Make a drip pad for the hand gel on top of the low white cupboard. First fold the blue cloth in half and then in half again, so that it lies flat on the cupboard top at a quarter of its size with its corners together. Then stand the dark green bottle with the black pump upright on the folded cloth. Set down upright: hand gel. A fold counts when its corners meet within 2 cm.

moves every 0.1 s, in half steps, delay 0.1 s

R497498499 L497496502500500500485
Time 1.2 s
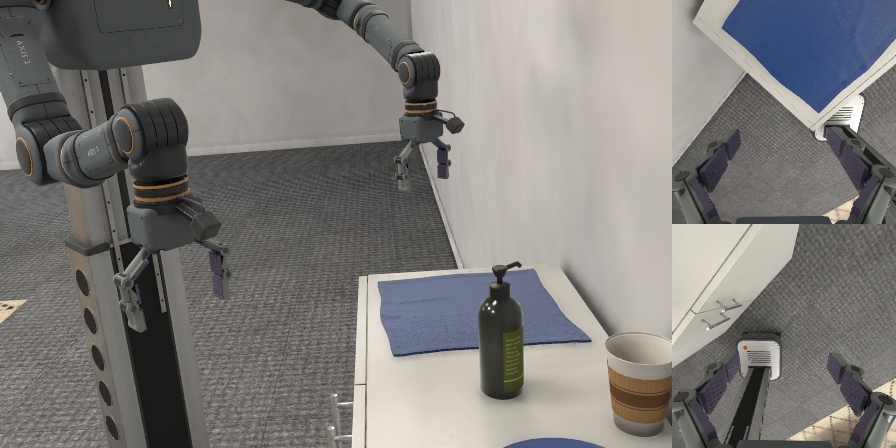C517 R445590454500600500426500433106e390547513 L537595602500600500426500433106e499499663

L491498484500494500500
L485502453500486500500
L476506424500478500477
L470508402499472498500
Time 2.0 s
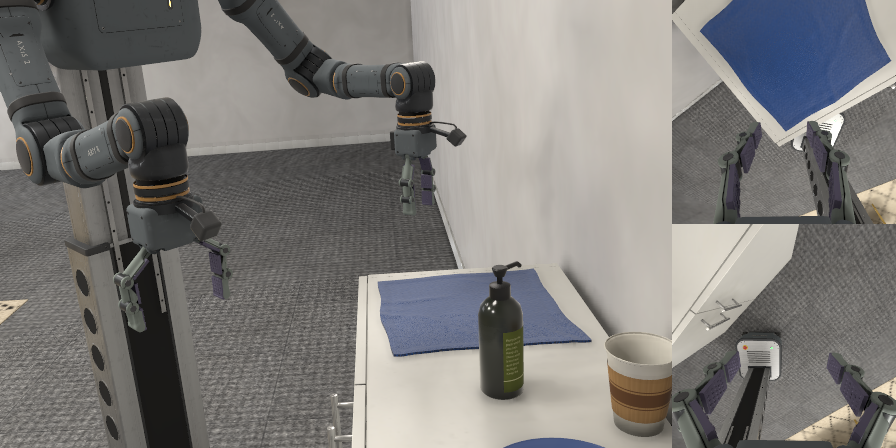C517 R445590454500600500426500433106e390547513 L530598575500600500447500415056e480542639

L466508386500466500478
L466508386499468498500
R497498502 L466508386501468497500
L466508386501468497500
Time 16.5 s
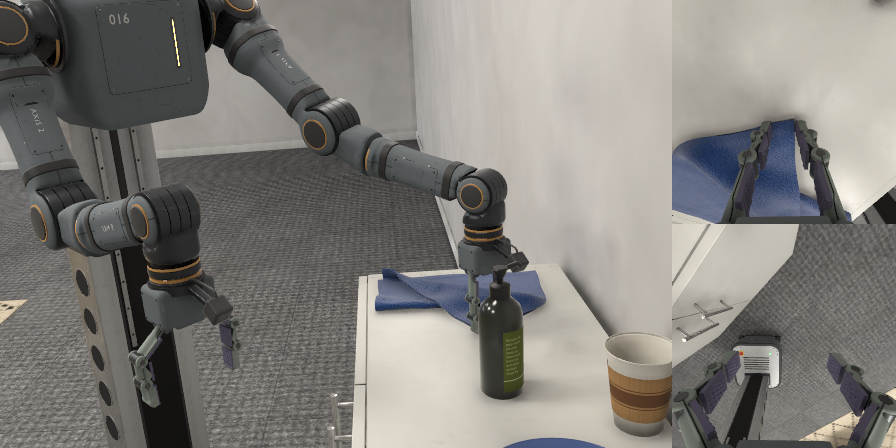C517 R444615454500600500426500433106e390572514 L554639532502600497411500455028e492557582

L504504507501500502490
L504504507
L504504507500500500492
L504502507
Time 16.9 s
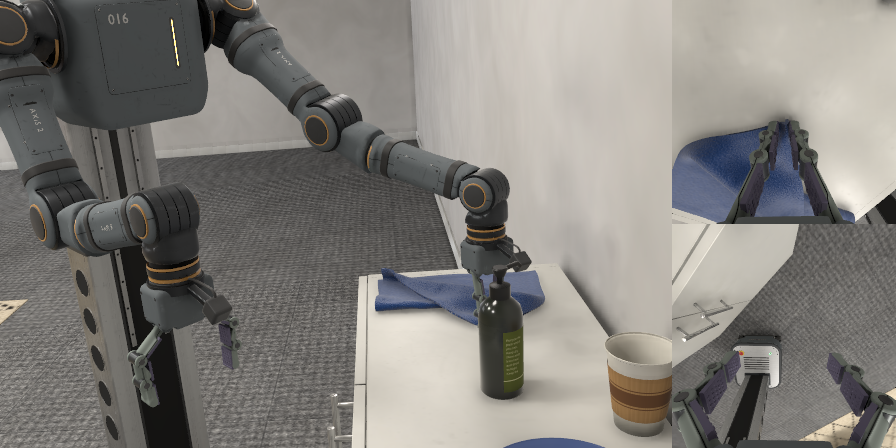C517 R444615454500600500426500433106e390572514 L555639533502600498411500455012e493556582

L504502507500500500495
hold
L501504506
hold
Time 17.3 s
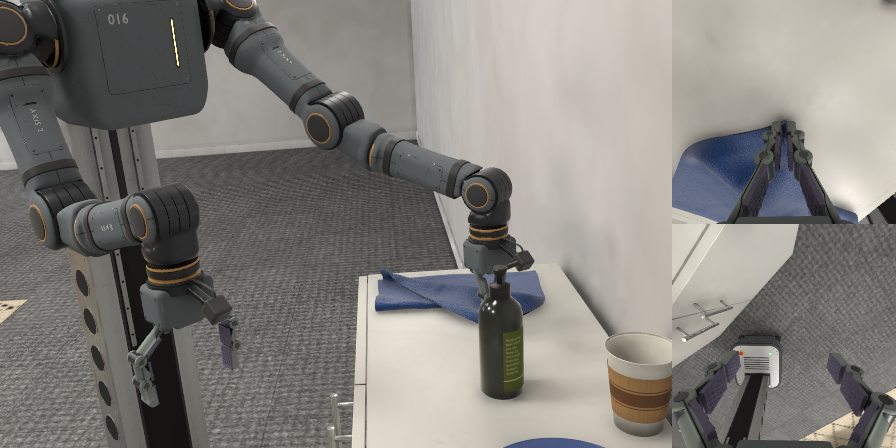C517 R444615454500600500426500433106e390572514 L556639533502600497411500455005e494555581

hold
L498502505500500500490
L499500507500498500500
L501484513500492500500
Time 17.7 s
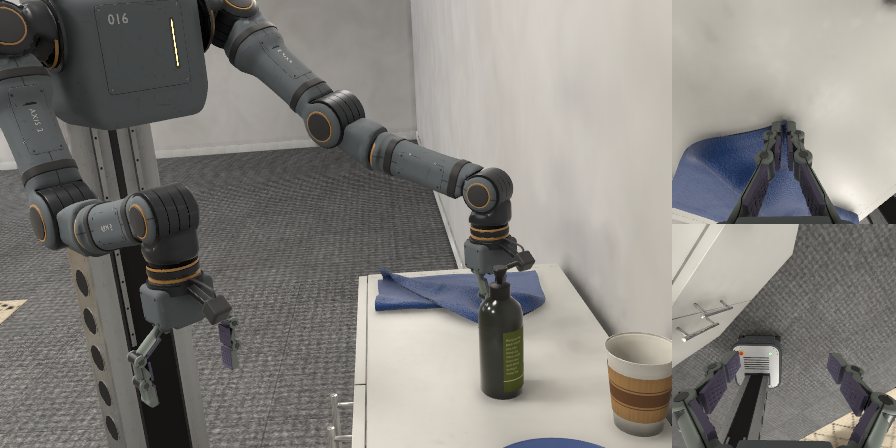C517 R444615454500600500426500433106e390572514 L557639533502600497411500455004e494554581

L505462520501486502500
L508442530501480502500
L512430537501474502500
L512422546501470502500
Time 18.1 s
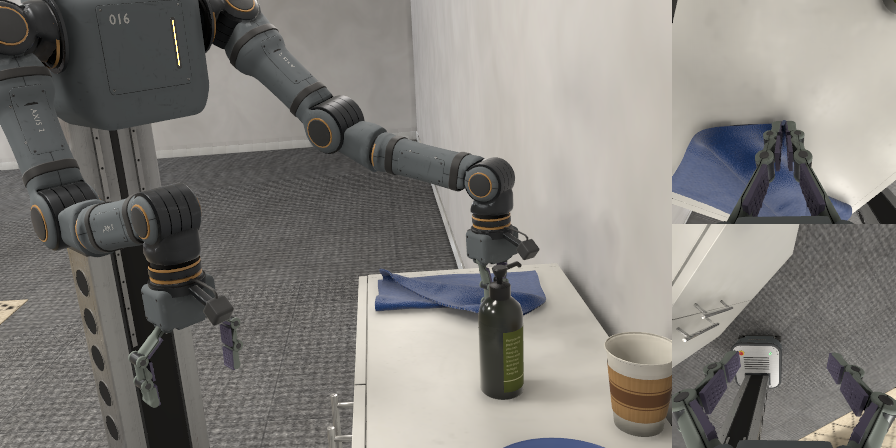C517 R445615454500600500426500433106e390572514 L558632537502600498415500447004e493559588

L519416554504466502500
L523414561504464502500
L527418568502462503500
L536436576501462502500
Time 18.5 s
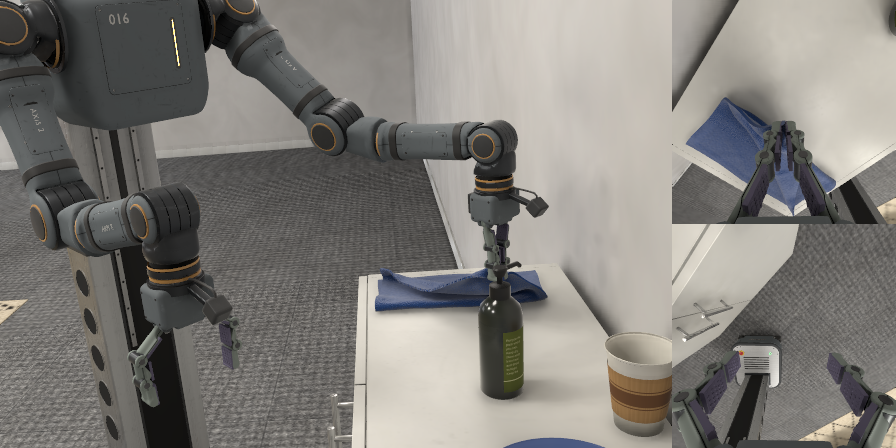C517 R444615454500600500426500433106e390572514 L562617546501600499428500430004e496560597

L545454587501462502500
L551476595500462500500
L551486591499466498500
L534494561499476498500
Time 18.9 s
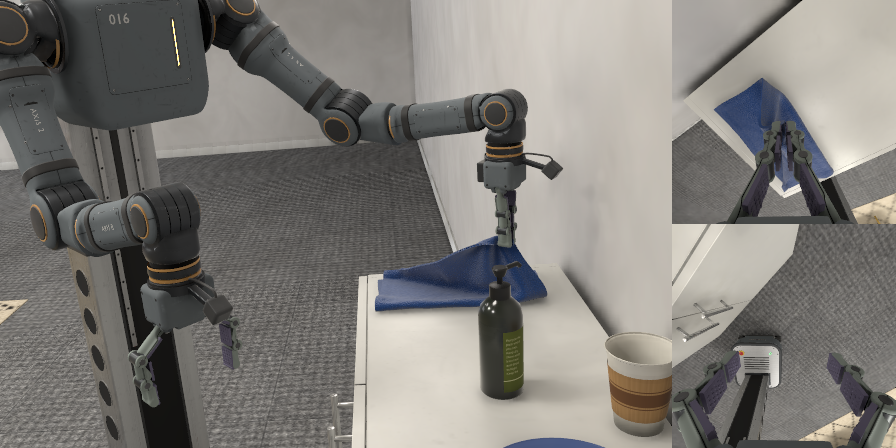C517 R445615454500600500426500433106e390572514 L571610562501600499447500415004e502556608

L514496529
L501496506502496499500
hold
hold
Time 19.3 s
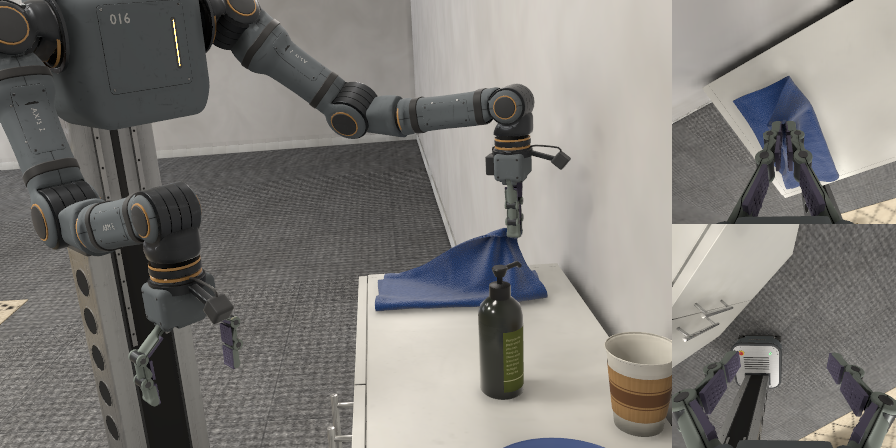C517 R445615454500600500426500433106e390572514 L574610568501600499453500412004e503555609

hold
hold
hold
hold
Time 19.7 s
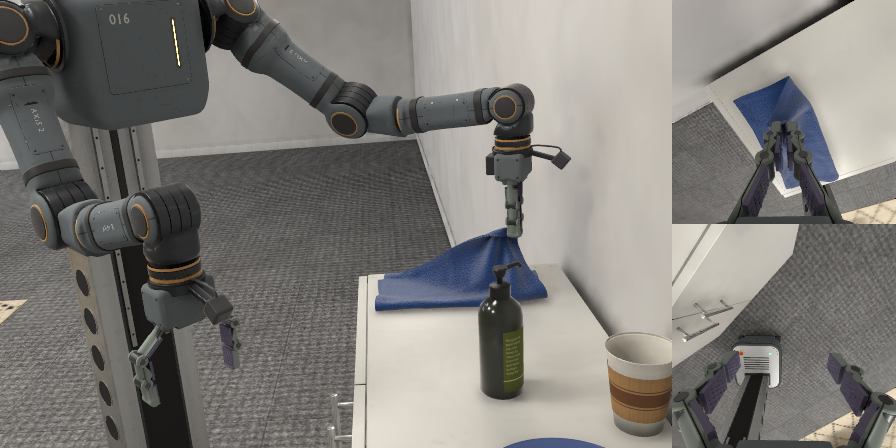C517 R445615454500600500426500433106e390572514 L574610568501600499453500412004e503555609

hold
L499502503500498500500
L516522523499486498500
L534544543498472497500
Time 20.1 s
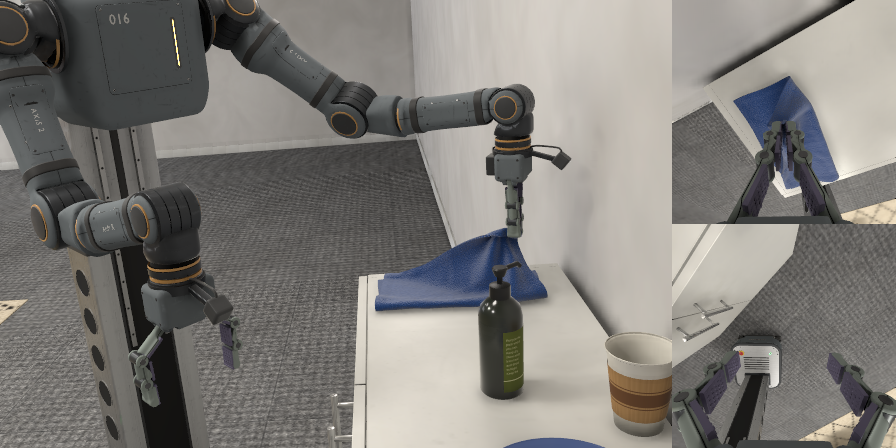C517 R445615454500600500426500433106e390572514 L575611569501600499455500411004e503555609

L544562558496462493500
L545570560494462490500
L541570553495464487500
L534568543494466485500
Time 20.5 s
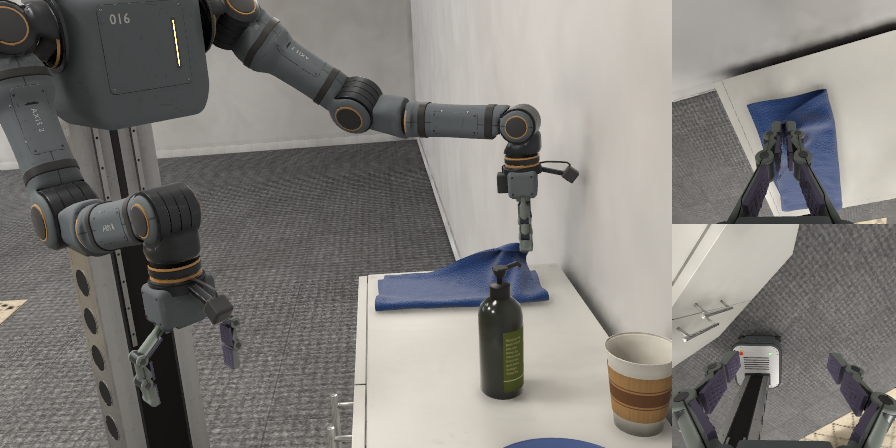C517 R445615454500600500426500433106e390572514 L584624579506600497477498403004e505552610

L524562530492468486500
L517556522493474488500
L509534511495484491500
hold
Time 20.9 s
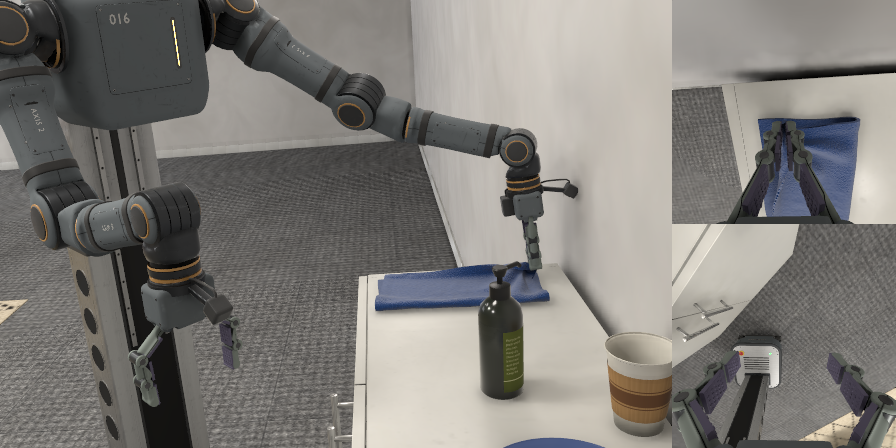C517 R445615454500600500426500433106e390572514 L588635584513599494493495400004e506551608

hold
L497496502
hold
hold
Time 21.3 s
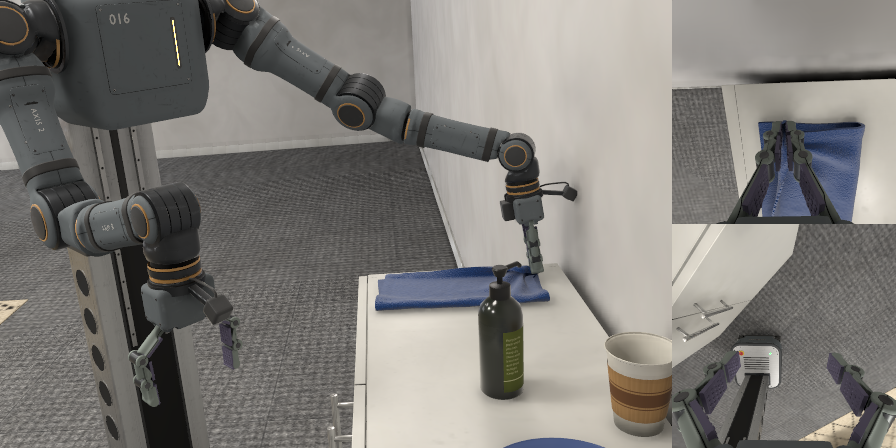C517 R445615454500600500426500433106e390572514 L588635584514599494494495400004e506551608

L495496503500500500524
L496496505
L496496509
L496496514
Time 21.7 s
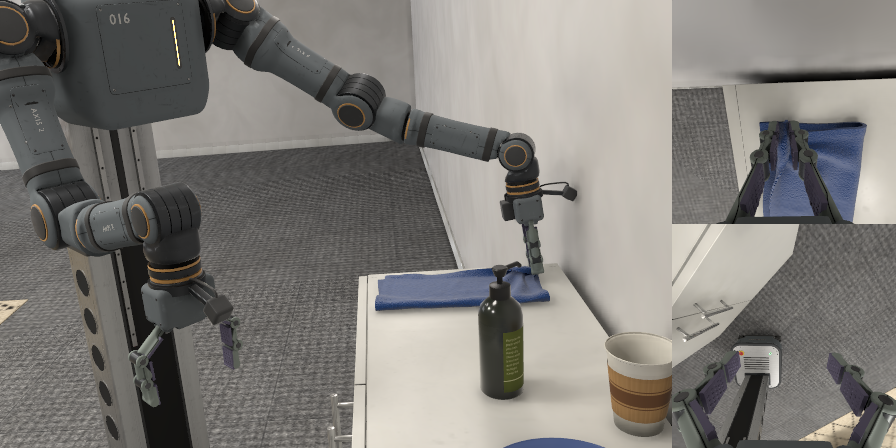C517 R445615454500600500426500433106e390572514 L588635584514599494494495400024e506551609

L496496518
L497496523
L498492524
L496486525500502500503
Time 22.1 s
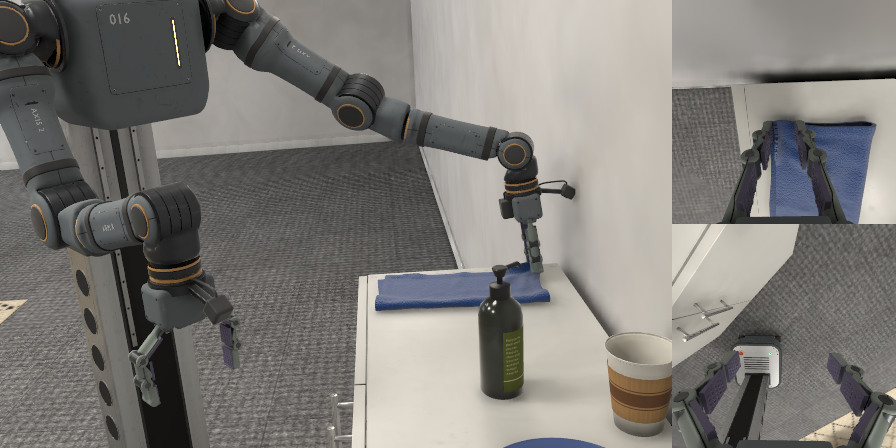C517 R445615454500600500426500433106e390572514 L588635588514599494494495400028e506552612

L493478516503514501500
L485472506505530502505
L476472498507540501500
L466476496507544501503
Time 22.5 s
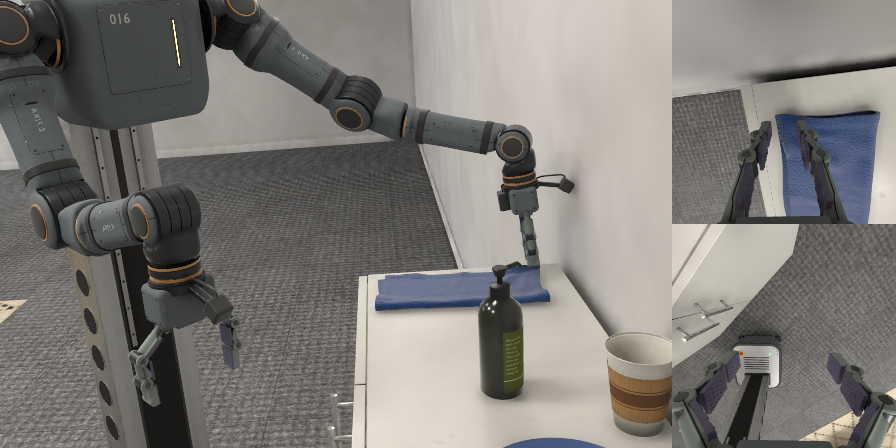C517 R445615454500600500426500433106e390572514 L587631590513599495478498402033e504554617

L454480496505544502500
L444484495506544503500
L436486492506544503500
L431490491506544503505
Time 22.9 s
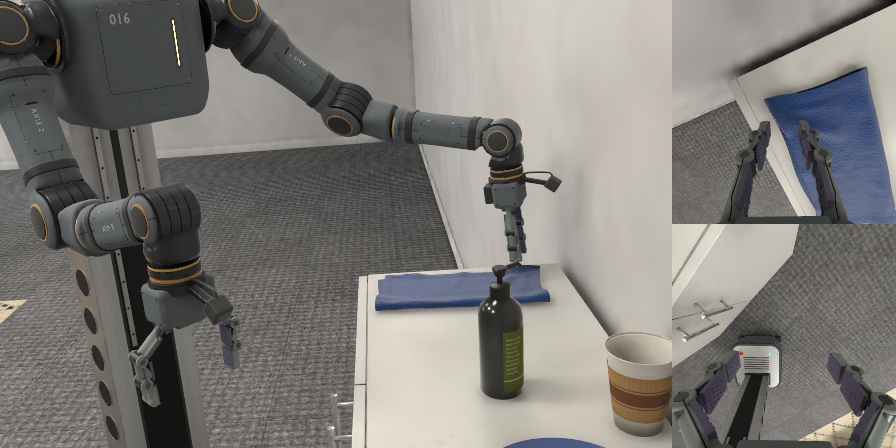C517 R445615454500600500426500433106e390572514 L578628589511599496452502412036e499558626

L423494490505544504500
L418496489505544504503
L412498490505544504500
L408498488505544504500
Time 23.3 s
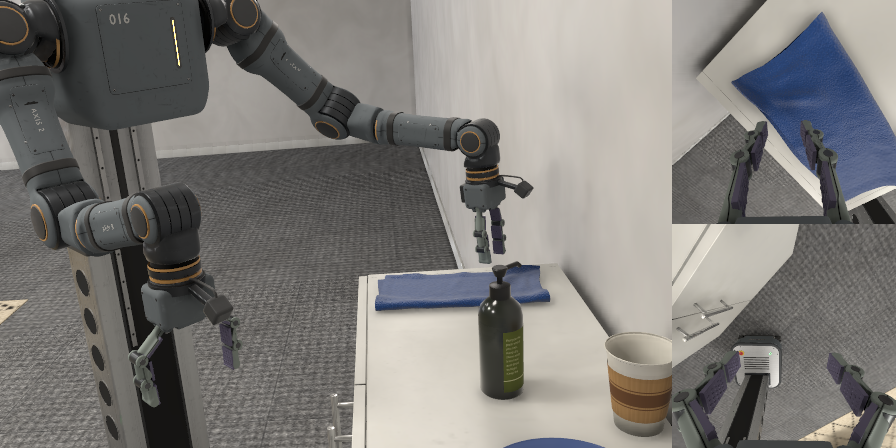C517 R445615454500600500426500433106e390572513 L563627586508600497429504430044e493560635

L404500488505544504500
L403500486503544505500
L401502487503544505500
L401502487503544505503
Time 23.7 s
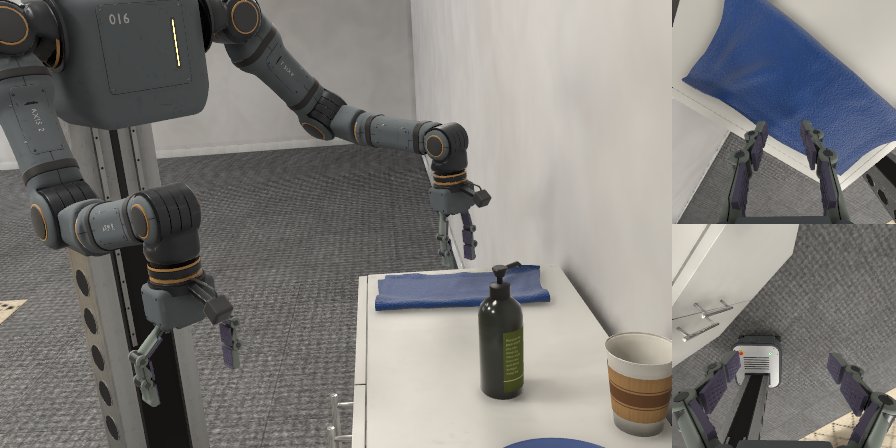C517 R445615454500600500426500433106e390572513 L546628584506600498412504452044e486561643

L401502487503544505500
L404502488503544505500
L404500488503544505500
L408500488503542505500
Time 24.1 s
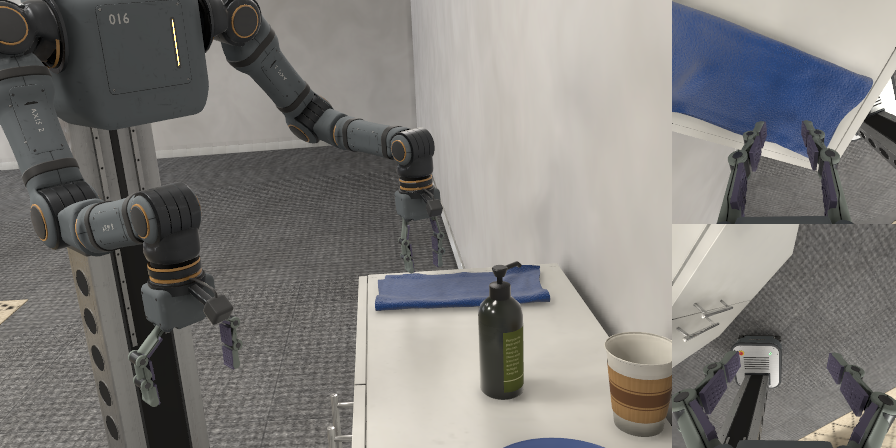C517 R445615454500600500426500433106e390572513 L528628582503600499402503479047e478564647

L411498488503542505500
L421496490503540505500
L448496493500528504500
L476498498
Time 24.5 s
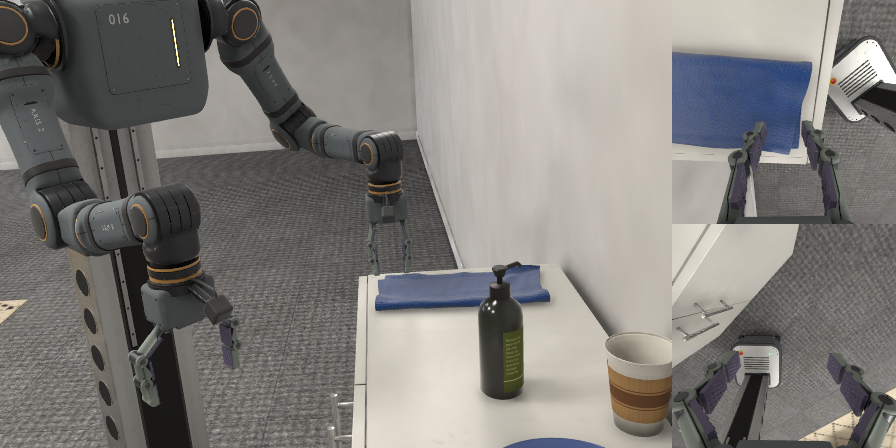C517 R444615454500600500426500433106e390572513 L514628580501600500400501504047e469567648

hold
L498500501500500500500
hold
hold
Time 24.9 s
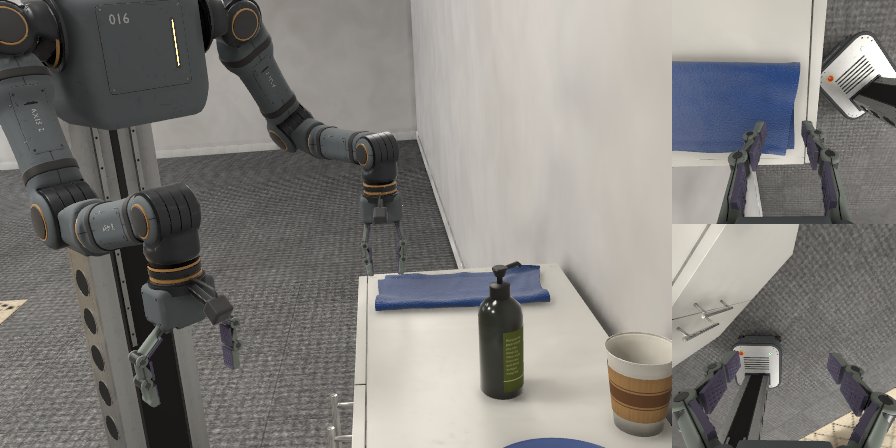C517 R445615454500600500426500433106e390572513 L513628579500600500400500505047e469568648

L500526500
L502552499
L502560499
L500546500500500500492
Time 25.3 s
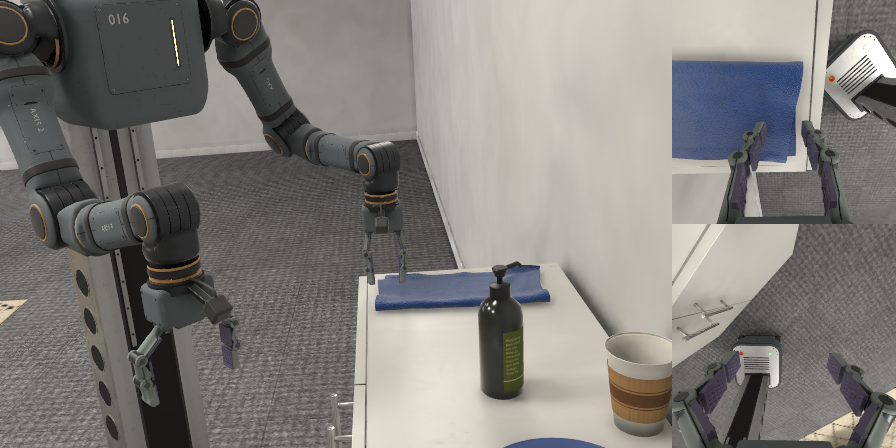C517 R444615454500600500426500433106e390572513 L514636579500600500400500505047e465571644

L503524501
L505508502499500498484
L505504502
L507506501501500502490
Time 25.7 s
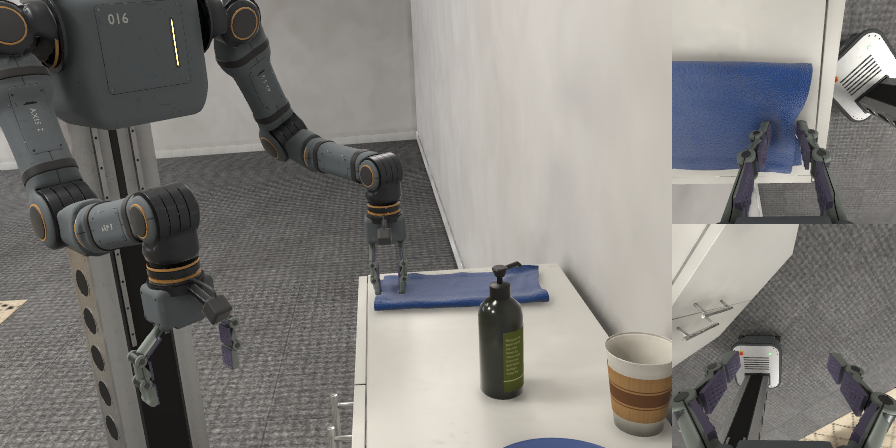C517 R444615454500600500426500433106e390572513 L515638579501600500400501505031e465571643

L508506502
L508506502501500502490
L508506502
L506504503501500502490
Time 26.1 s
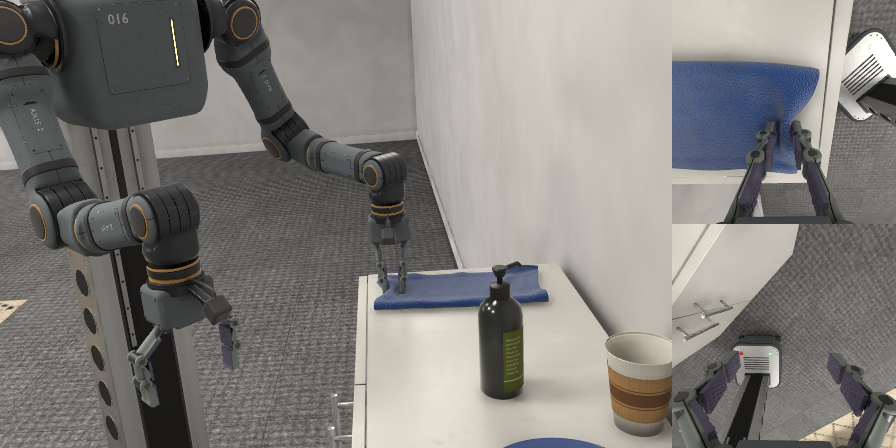C517 R444615454500600500426500433106e390572513 L517638579501600500400501505017e466571642

L505504502
L505506502
L504506502
hold
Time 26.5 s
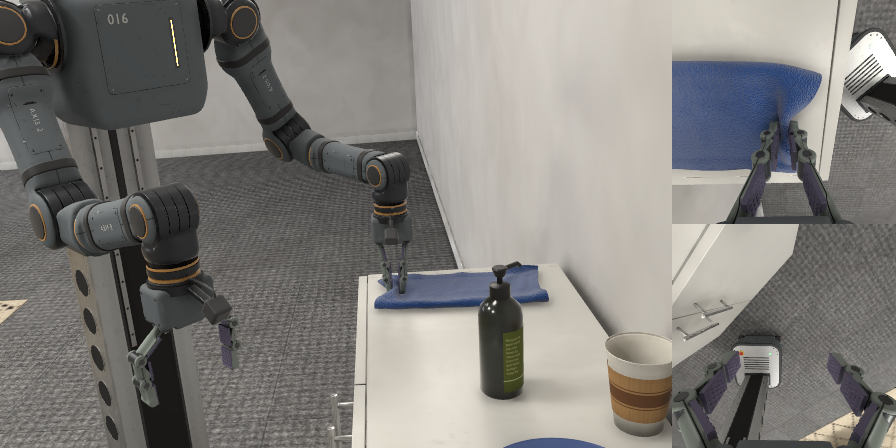C517 R444615454500600500426500433106e390572513 L518638579500600500400500506011e467571641

hold
L504502502
L511486503
L519466501
L526450501
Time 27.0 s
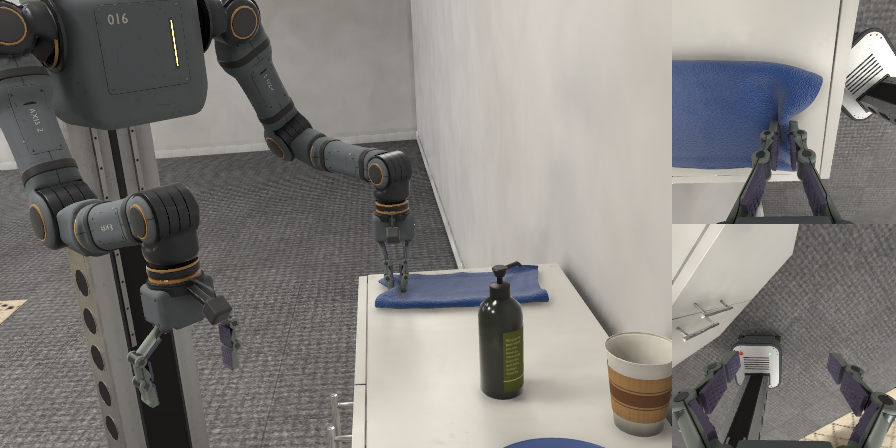C517 R444615454500600500426500433106e390572513 L520636579500600501400500505010e469570642

L530438499
L537430500
L546424497
L555418496497500499500
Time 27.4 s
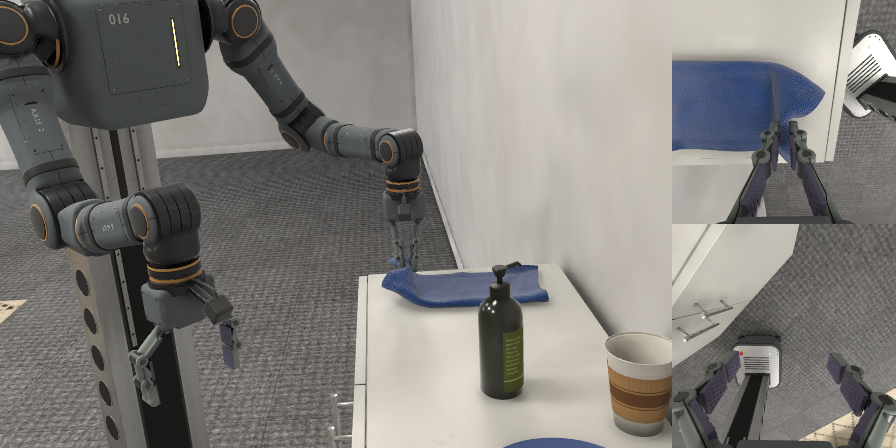C517 R444615454500600500426500433106e390572513 L527624579500600500400500506010e479565644

L561418498
L570426497
L579438497
L589456495
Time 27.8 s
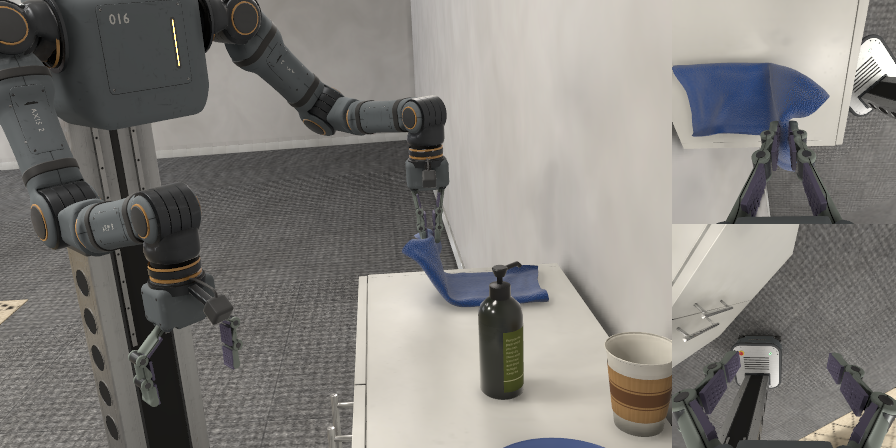C517 R445615454500600500426500433106e390572514 L540610578500600499400500506010e490558643

L597474496
L600494494
L596506494
L562508495
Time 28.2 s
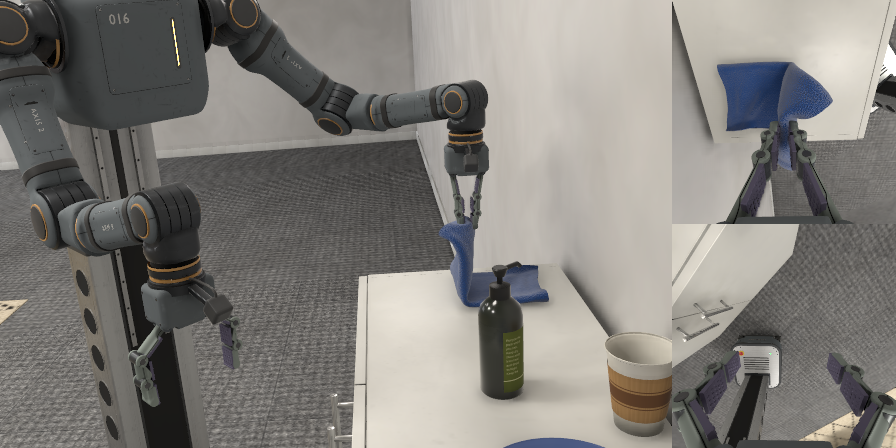C517 R445615454500600500426500433106e390572514 L559608577499600499400499505010e497558630

L527504499
hold
hold
hold
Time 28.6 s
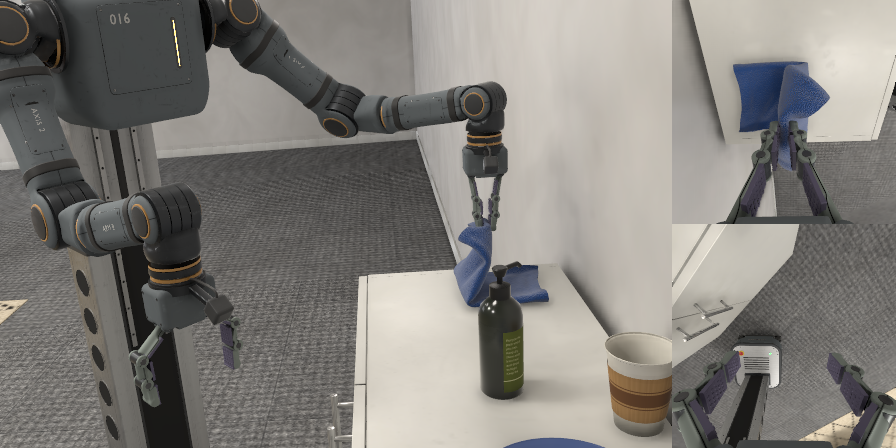C517 R445615454500600500426500433106e390572514 L562609577500600499400500506010e498558627

hold
hold
hold
hold
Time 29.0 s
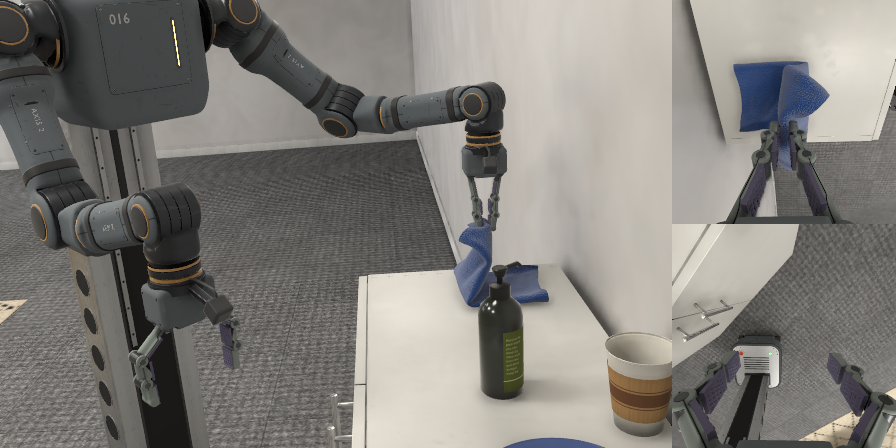C517 R445615454500600500426500433106e390572514 L563609577500600499400500506010e498558627

hold
L521522497
L545548495499500498500
L560568492
L561572493498500497500
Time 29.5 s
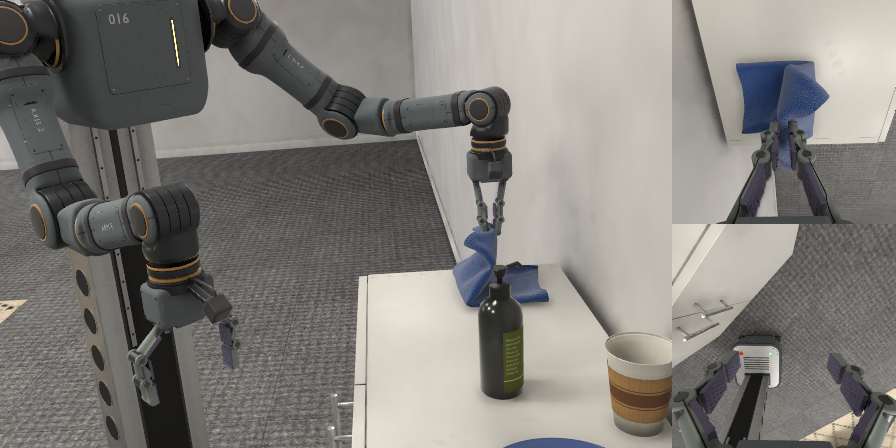C517 R444615454500600500426500433106e390572514 L568615576500600499400500505010e500558619

L555568496497500495500
L547564499496500493500
L536556498496500493500
L525550500
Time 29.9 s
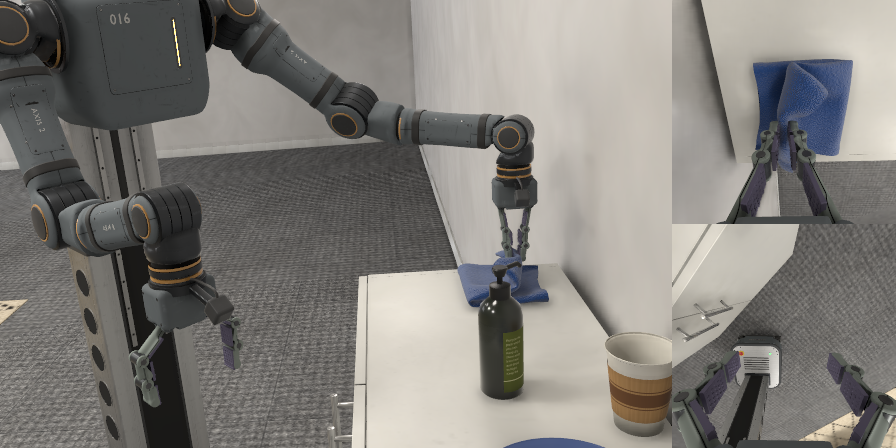C517 R445615454500600500426500433106e390572514 L578628576501600497400501505010e504553607

L513530499499500494500
hold
hold
hold
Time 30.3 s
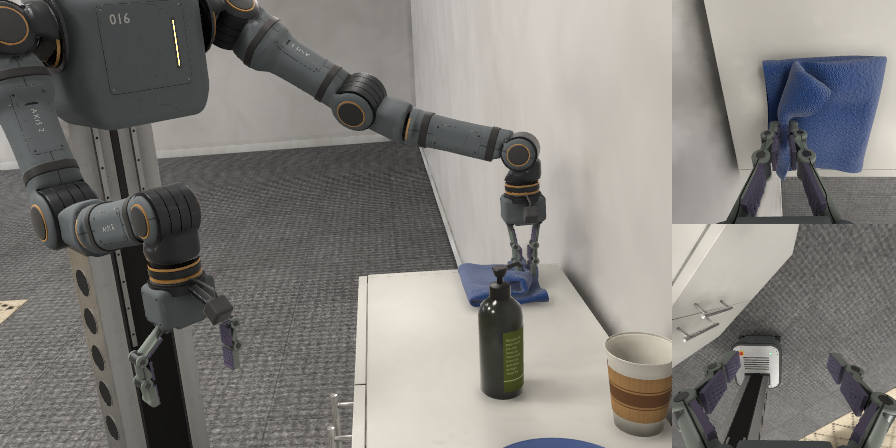C517 R445615454500600500426500433106e390572514 L581634576503600496400503506010e506551604

hold
L497498499
L497496499500500500524
L499494498499500498500
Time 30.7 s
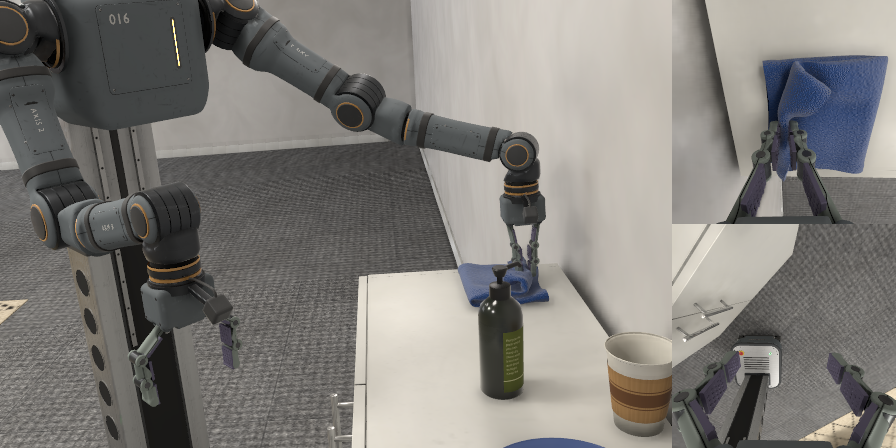C517 R445615454500600500426500433106e390572514 L581634576503600496400504505010e506550603

L500492500
L503492501500500496500
L505488502500500496500
L507480501498500497500
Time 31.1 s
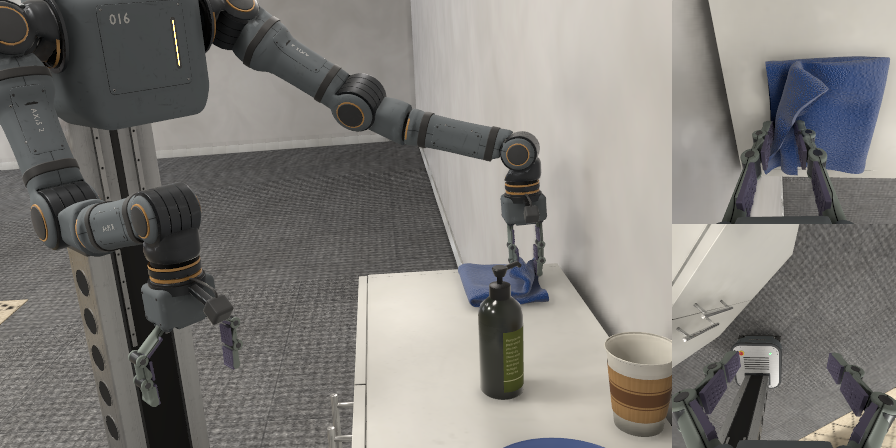C517 R445615454500600500426500433106e390572514 L582633575505600496400505506034e506551604

L502464496498500497513
L496442489
L487428477499500498531
L480424465500500500500
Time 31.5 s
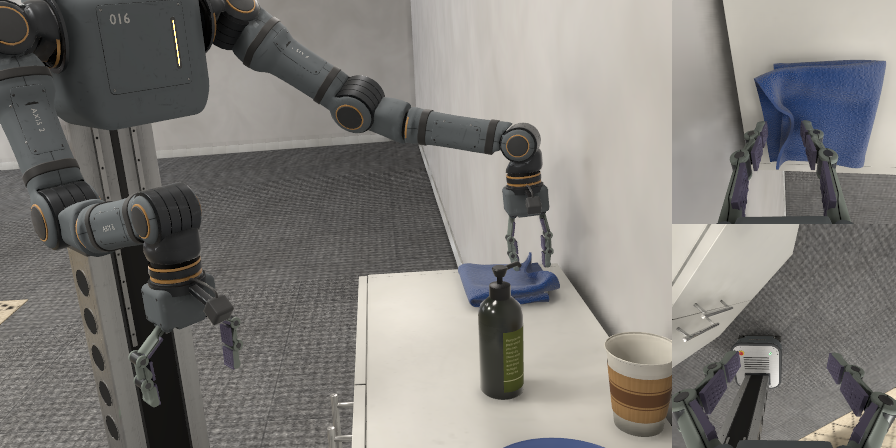C517 R445615454500600500426500433106e390572514 L583626574507600495400507506049e504553608

L479440463
L486466476
hold
L497496499
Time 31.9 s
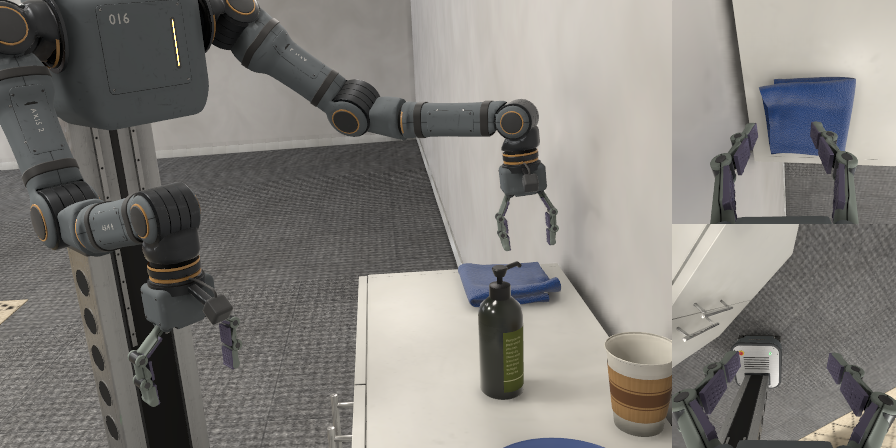C517 R444615454500600500426500433106e390572514 L581617568507600495400507505070e504554608

hold
hold
hold
L496496500
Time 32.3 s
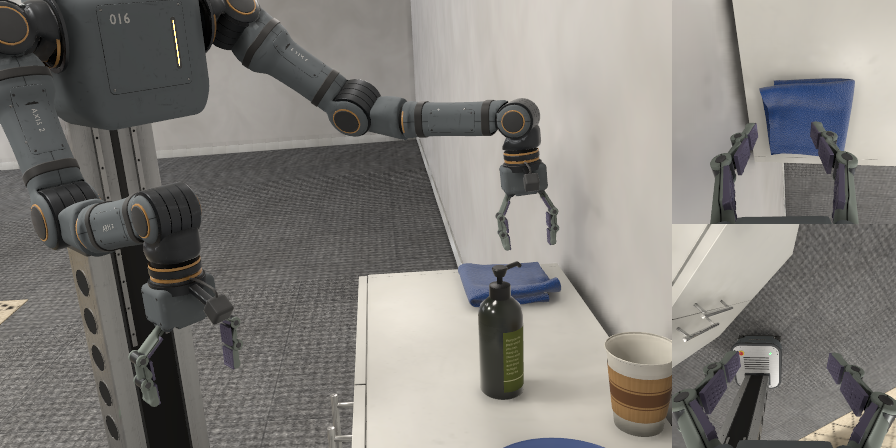C517 R445615454500600500426500433106e390572514 L581617568507600495400507505070e504554608

L496496500
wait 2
L478496469485496497506
L457496437470492496512
L440494414461490497500
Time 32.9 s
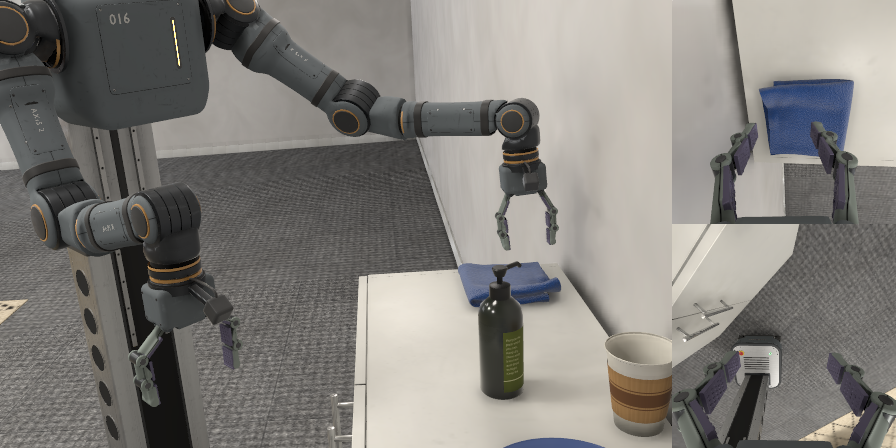C517 R445615454500600500426500433106e390572514 L579616565508599490400508504071e502557611

L437490409460490498515
L434488407460490498500
L433486405458492499506
L432486403458492499500
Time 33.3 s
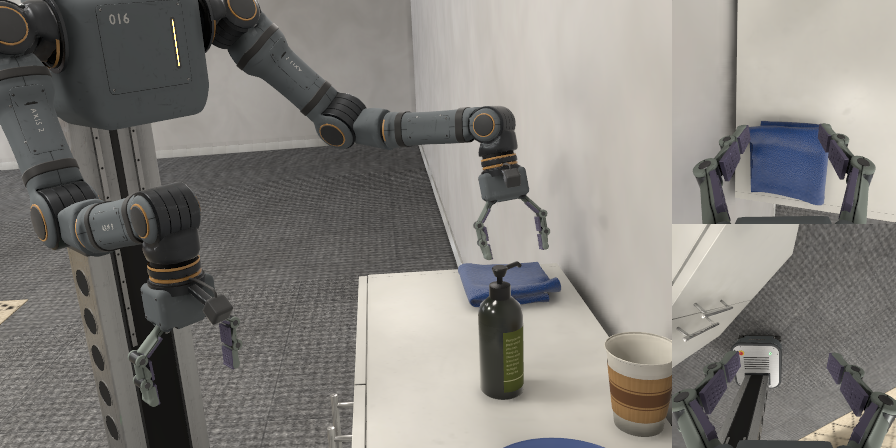C517 R444615454500600500426500433106e390572514 L568615548512594467401511495089e494563616

L433486402456492500507
L435486406457492501500
L437488409457492501500
L441492412457492501500
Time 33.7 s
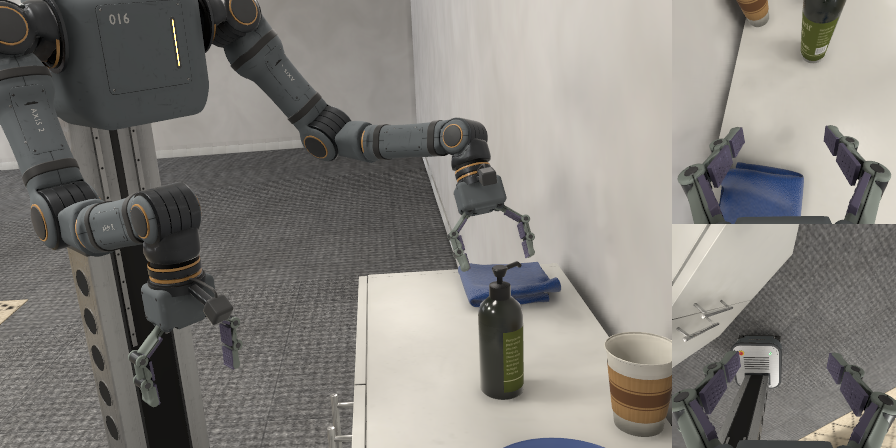C517 R445615454500600500426500433106e390572514 L556613531514582444401509487099e486569617

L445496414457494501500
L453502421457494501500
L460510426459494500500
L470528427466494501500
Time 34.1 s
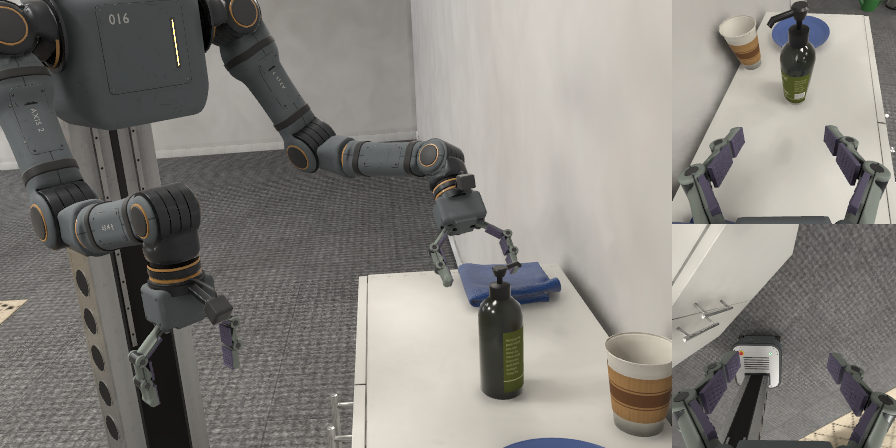C517 R444615454500600500426500433106e390572514 L547613515517565426402504481099e477574613

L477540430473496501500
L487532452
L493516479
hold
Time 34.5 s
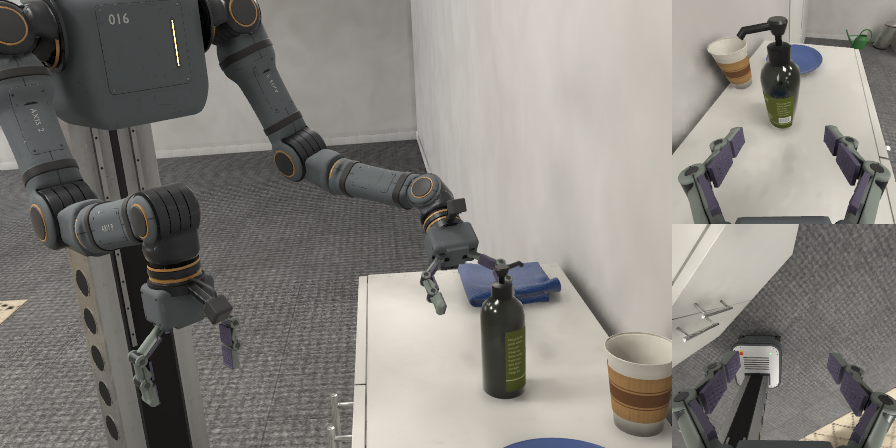C517 R445615454500600500426500433106e390572514 L544619504518553417402500479099e474575606

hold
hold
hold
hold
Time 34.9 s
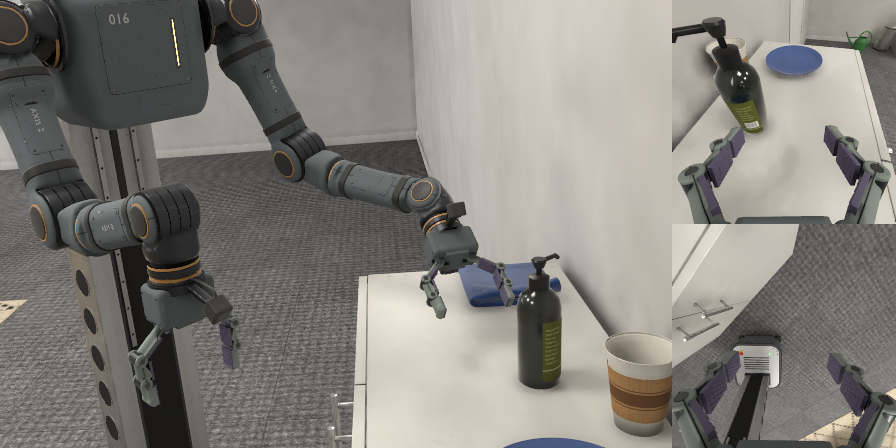C517 R444615454500600500426500433106e390572514 L544619504518553417402500479099e474575606

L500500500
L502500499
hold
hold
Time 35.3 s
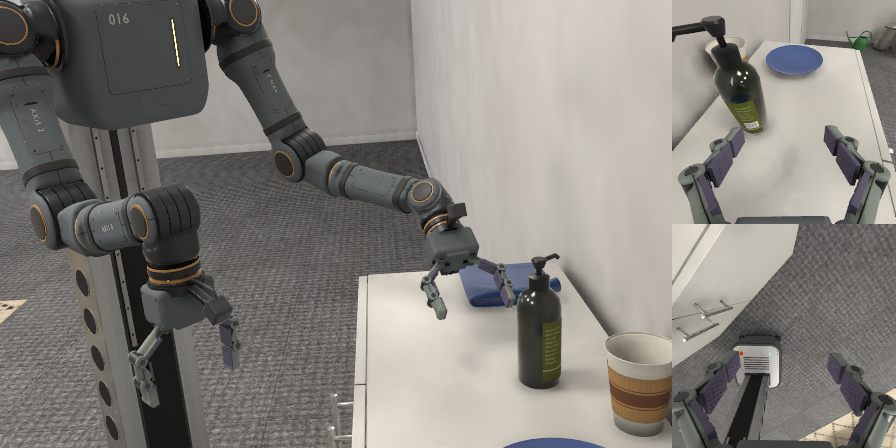C517 R444615454500600500426500433106e390572514 L544620504518553417402500479099e475575605

hold
L524500502500488500500
L549504502500476500500
L564506499500466500500
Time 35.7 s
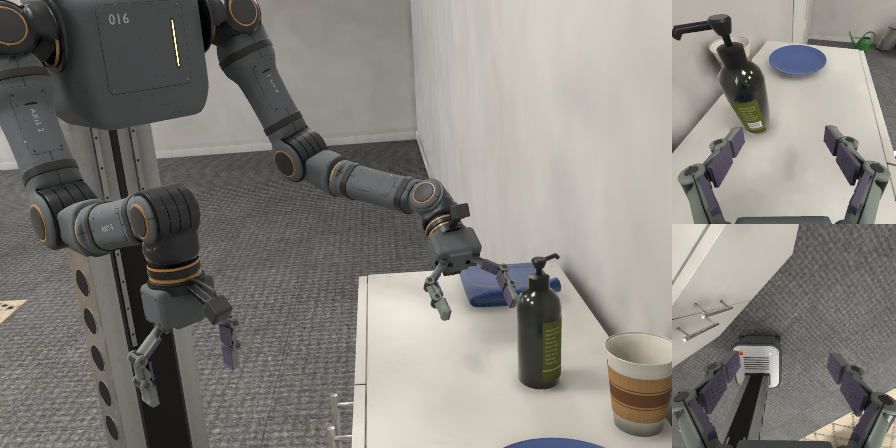C517 R444615454500600500426500433106e390572514 L548620504523553419404500472099e476574604

L562506492500466500500
L551504480499476498500
L540504466
L531504453
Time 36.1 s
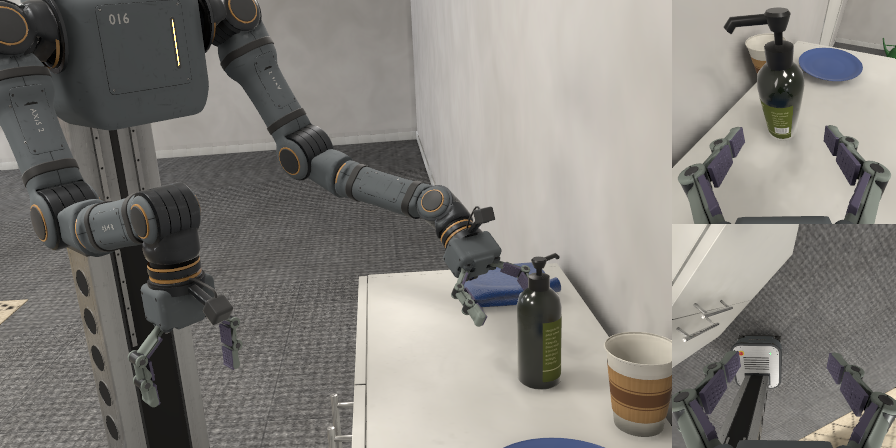C517 R444615454500600500426500433106e390572514 L559622500536552423409500458099e479571597

L526504449502498499489
L520502454
L514498464500500500460
L509496479500500500460
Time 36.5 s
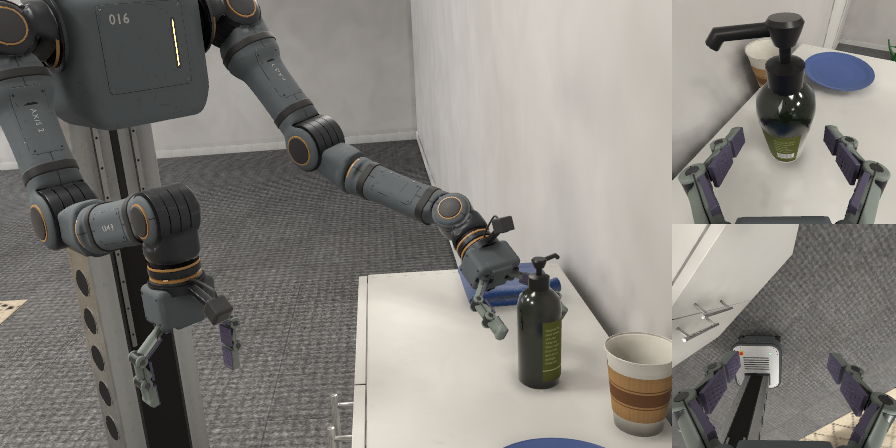C517 R445615454500600500426500433106e390572514 L563623491536553423409500458092e485564586

L503496489500500500460
L498496497500500500460
hold
L498496501
